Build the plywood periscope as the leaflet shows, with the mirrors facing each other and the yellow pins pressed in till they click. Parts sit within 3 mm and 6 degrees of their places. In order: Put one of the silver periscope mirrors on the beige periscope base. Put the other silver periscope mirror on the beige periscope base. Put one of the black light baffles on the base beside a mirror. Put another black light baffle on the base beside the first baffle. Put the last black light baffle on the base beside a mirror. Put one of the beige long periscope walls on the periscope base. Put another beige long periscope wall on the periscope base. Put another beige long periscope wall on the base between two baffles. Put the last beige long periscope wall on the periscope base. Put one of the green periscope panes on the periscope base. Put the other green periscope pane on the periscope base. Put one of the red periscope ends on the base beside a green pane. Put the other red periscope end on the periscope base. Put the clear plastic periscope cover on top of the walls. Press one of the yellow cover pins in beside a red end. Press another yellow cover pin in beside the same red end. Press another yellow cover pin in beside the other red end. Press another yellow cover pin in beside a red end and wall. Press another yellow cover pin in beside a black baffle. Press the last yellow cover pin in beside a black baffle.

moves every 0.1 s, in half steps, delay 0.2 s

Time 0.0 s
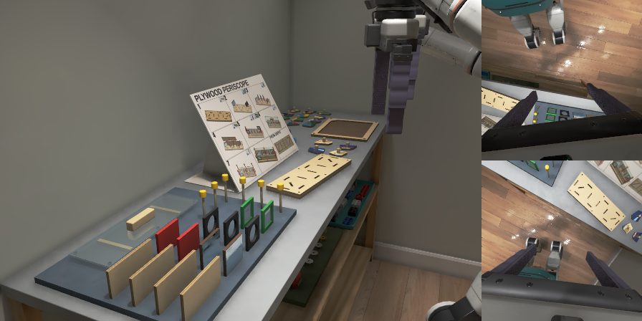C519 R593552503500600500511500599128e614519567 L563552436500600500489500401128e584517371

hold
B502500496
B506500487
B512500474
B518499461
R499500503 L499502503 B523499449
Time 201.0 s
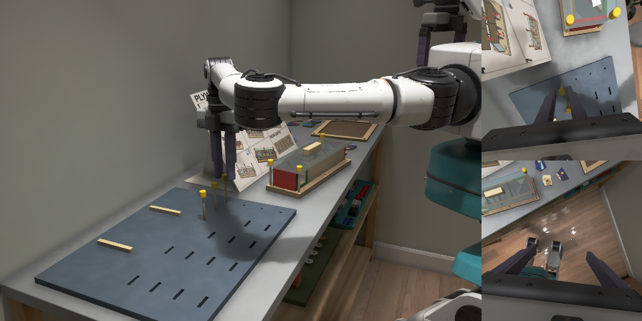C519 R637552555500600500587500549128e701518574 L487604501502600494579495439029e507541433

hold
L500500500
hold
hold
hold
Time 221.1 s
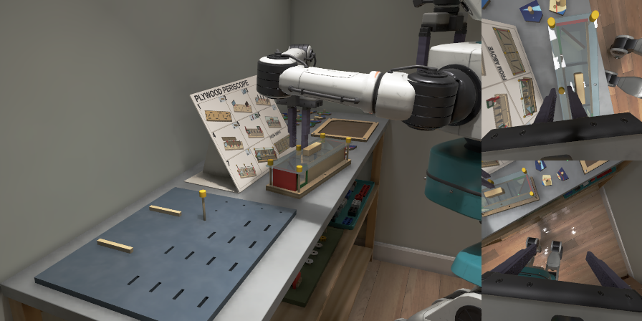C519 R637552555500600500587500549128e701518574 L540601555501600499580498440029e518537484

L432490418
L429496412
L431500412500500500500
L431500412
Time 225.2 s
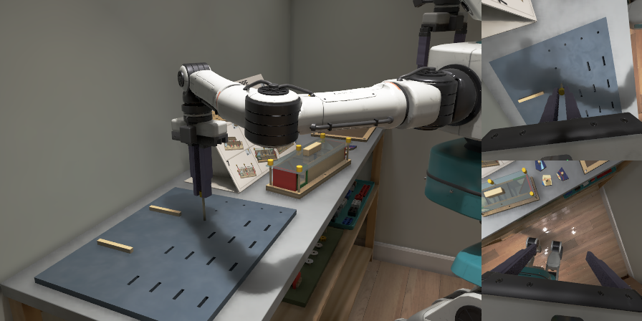C519 R637552555500600500587500549128e701518574 L475604476501600494580496440015e511543415

L501418502e495484518
L511414509e496478522
L527422521
L552450541500500500500
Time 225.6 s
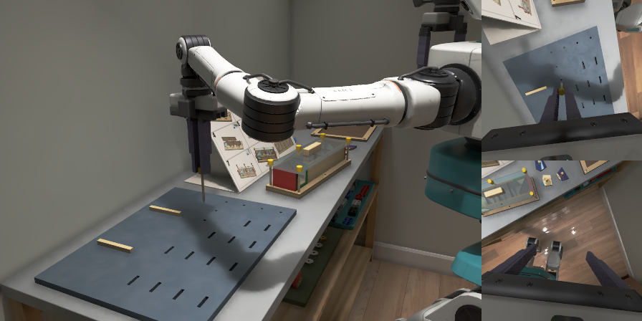C519 R637552555500600500587500549128e701518574 L475589477501600495580496440015e511541417

L576478559
L586494567502500499500
L589500570
L589500570
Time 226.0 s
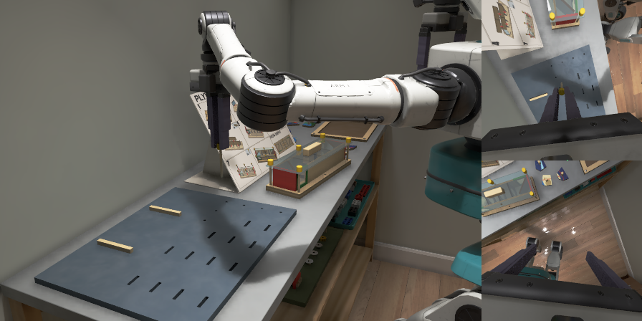C519 R637552555500600500587500549128e701518574 L488578487500600495580497440015e509538423

L589500570e493482548
L587502571504500499500e495482554
L587500571
L589500570
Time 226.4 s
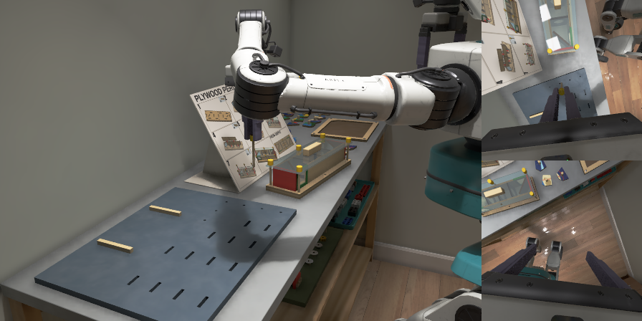C519 R637552555500600500587500549128e701518574 L507578502500600496580497440015e507535432

L589500570
L587500571504500499500
L587500569
L588500568504502499500e519478580
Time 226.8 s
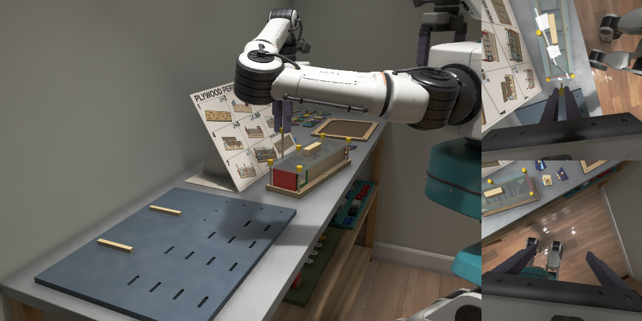C519 R637552555500600500587500549128e701518574 L527578517500600497580498440015e507532448

L587500569
L582500566
L573502558504500499500
L560508547
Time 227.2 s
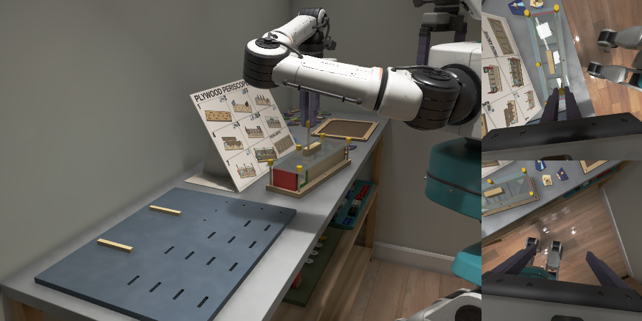C519 R637552555500600500587500549128e701518574 L544578530500600498580499440015e511528466

L544514535
L525518520
L510518507
L502512501
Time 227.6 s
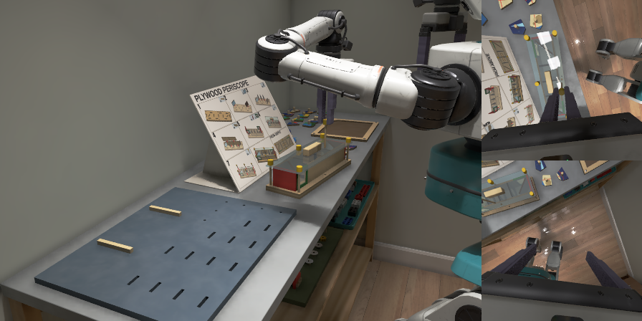C519 R637552555500600500587500549128e701518574 L558580541500600500580500439015e517527479

hold
hold
L500500500
hold
hold
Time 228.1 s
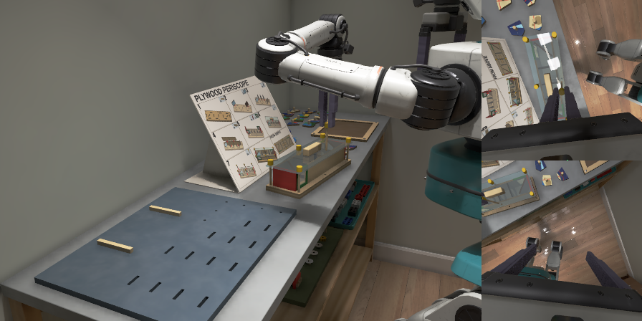C519 R637552555500600500587500549128e701518574 L558582542500600500580500440015e517528480

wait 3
L500510500
L500522500498498501500
L500534500
L500540500500500500500
L499550498
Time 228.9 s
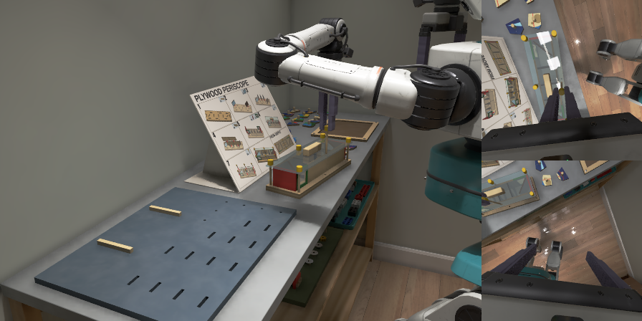C519 R637552555500600500587500549128e701518574 L558585542500600499580499440015e517529481

L498558501
L500554500
L500542500
L500528500
